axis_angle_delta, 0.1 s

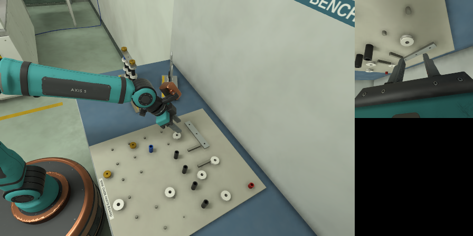R 677 -314 78, 50 -38 -78, 61 79 0, 45. Base. Camera 304 -654 701, 48 45 -75, 76 -64 10

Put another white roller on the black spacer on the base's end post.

position: -0.6 -0.9 -1.1; rotation: -0.32 0.64 -0.70 0.7; gripper: 4.6
base: 0.0 0.0 0.0
